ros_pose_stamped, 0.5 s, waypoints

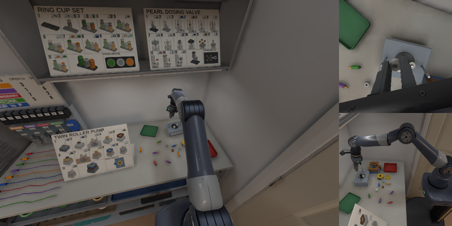R 727 -30 176, 16 12 -98, 57 -82 -1, 18. Base. Camera 26 135 774, 77 -16 -62, -20 -98 0
pose: {position: {x: 0.7271, y: -0.0303, z: 0.1755}, orientation: {x: -0.950, y: -0.296, z: -0.093, w: 0.033}}
gripper: {position: 0.0176}
base: {forward: 0.0000, left: 0.0000, turn_left: 0.000}

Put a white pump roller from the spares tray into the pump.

pose: {position: {x: 0.7257, y: -0.0447, z: 0.1115}, orientation: {x: -0.947, y: -0.305, z: -0.092, w: 0.030}}
gripper: {position: 0.0098}
base: {forward: 0.0000, left: -0.0001, turn_left: 0.000}
